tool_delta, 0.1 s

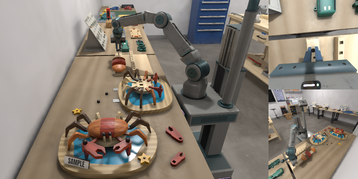R -123 529 1536, -1 98 21, 100 0 7, 12. Base. Camera 593, 0 50 86, 100 0 0

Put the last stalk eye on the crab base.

R501500489500500500488 B500500500
